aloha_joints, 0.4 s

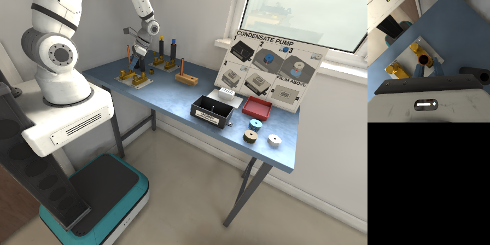R joints 2 29 121 21 56 20, 414 57 857, -39 31 -87, 61 79 1, 22. Torso joints 454. Camera -177 -624 1222, 67 36 -64, 54 -84 9
[0.029, 0.513, 2.119, 0.371, 0.977, 0.345, 0.20, 0.454]

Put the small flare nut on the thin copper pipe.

[0.092, 0.473, 2.200, 0.533, 0.879, 0.460, 0.17, 0.454]
